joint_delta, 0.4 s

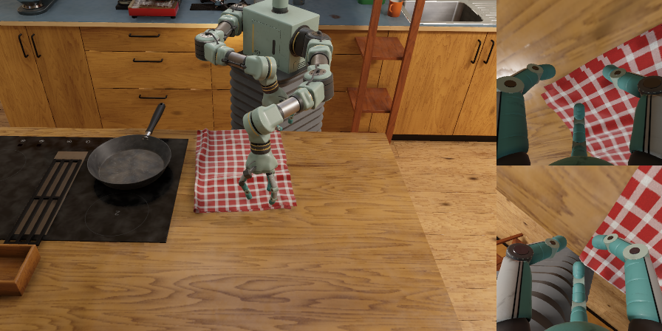R joints 93 -23 -89 78 -103 91 -67, 292 285 65, -24 21 -95, 72 -62 -32, 40, tips 0 -28 147, 24 14 147, -25 14 147. L joints 98 44 -104 49 -122 100 -67, 623 511 56, 8 19 -98, 75 -65 -6, 70, tips 0 43 146, 37 -22 147, -37 -22 146. Torso joints 368. Camera 1378 1223 980, -55 -57 -62, -72 69 1

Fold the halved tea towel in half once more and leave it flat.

R500501500501500499500500t500499500i500499500m500500500 L508544501541488547666501t500500500i500500500m500499500
